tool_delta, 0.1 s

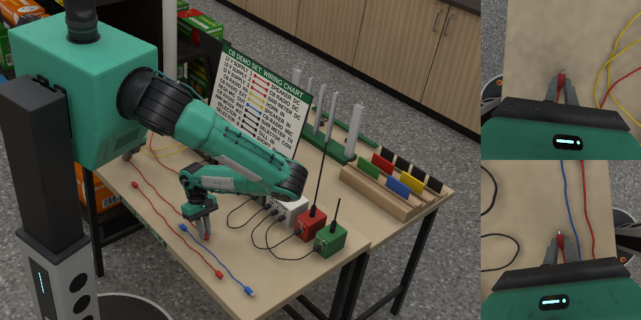R -26 1315 1322, 22 94 -27, -78 0 -63, 14. L -342 1314 1712, -22 94 27, 77 0 64, 14. Base. Camera 1335, 4 60 80, 100 -7 0

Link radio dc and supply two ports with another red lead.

R504500489500500500486 L504500489500500500486 B500500500
